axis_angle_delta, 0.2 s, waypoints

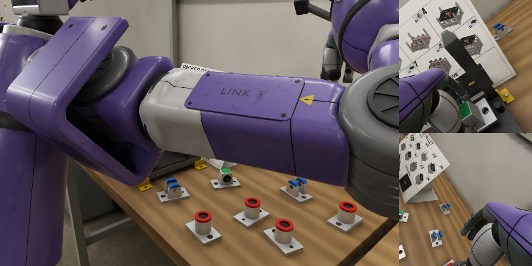R 400 -371 305, 0 0 -100, 95 30 0, 45, tips 15 17 124, 23 77 125, 6 77 125, -10 40 66. L 491 81 88, -3 2 -100, -97 24 4, 27, tips 15 -26 124, 24 -68 125, 6 -68 125, -10 -43 56. Base. Camera -201 -508 451, 75 55 -36, 59 -81 0

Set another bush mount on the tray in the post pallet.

right position: 0.0 0.0 0.0; gripper: 4.6; thumb: 0.0 0.0 0.0; index: 0.0 0.0 0.0; middle: 0.0 0.0 0.0; ring: 0.0 0.0 0.0
left position: -0.1 0.0 -1.6; gripper: 1.3; thumb: 0.3 -2.9 -1.0; index: -0.2 1.4 -0.4; middle: -0.1 1.4 -0.5; ring: 0.0 0.0 0.0
base: 0.0 0.0 0.0
